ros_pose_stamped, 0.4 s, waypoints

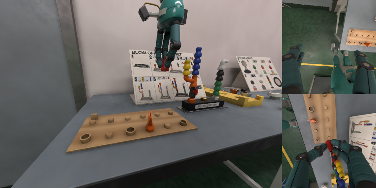R 457 -178 183, 6 0 -100, 100 -7 6, 9, tips 0 -13 145, 12 13 147, -12 13 147. L 464 246 338, 0 0 -100, 0 -100 0, 126, tips 0 75 145, 12 -74 147, -12 -74 147. Base. Head -16 15. Camera 189 -25 164, 93 -26 -26, -27 -96 0
right_pose: {position: {x: 0.4573, y: -0.1781, z: 0.1832}, orientation: {x: 0.731, y: 0.681, z: 0.021, w: 0.019}}
right_gripper: {position: 0.0090}
right_thumb: {thumb_x: 0.0000, thumb_y: -0.0127, thumb_z: 0.1446}
right_index: {index_x: 0.0115, index_y: 0.0134, index_z: 0.1468}
right_middle: {middle_x: -0.0115, middle_y: 0.0134, middle_z: 0.1471}
left_pose: {position: {x: 0.4643, y: 0.2456, z: 0.3378}, orientation: {x: -1.000, y: 0.000, z: 0.001, w: 0.000}}
left_gripper: {position: 0.1261}
left_thumb: {thumb_x: 0.0000, thumb_y: 0.0752, thumb_z: 0.1454}
left_index: {index_x: 0.0115, index_y: -0.0741, index_z: 0.1465}
left_middle: {middle_x: -0.0115, middle_y: -0.0741, middle_z: 0.1465}
base: {forward: 0.0000, left: 0.0000, turn_left: 0.000}
head: {pan: -0.273, tilt: 0.261}

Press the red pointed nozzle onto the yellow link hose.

right_pose: {position: {x: 0.4768, y: -0.2554, z: 0.2360}, orientation: {x: 0.731, y: 0.682, z: 0.024, w: 0.027}}
right_gripper: {position: 0.0000}
right_thumb: {thumb_x: 0.0000, thumb_y: 0.0033, thumb_z: 0.1376}
right_index: {index_x: 0.0115, index_y: -0.0026, index_z: 0.1398}
right_middle: {middle_x: -0.0115, middle_y: -0.0036, middle_z: 0.1400}
left_pose: {position: {x: 0.4641, y: 0.2453, z: 0.3381}, orientation: {x: -1.000, y: 0.000, z: 0.001, w: 0.001}}
base: {forward: 0.0000, left: 0.0001, turn_left: 0.000}
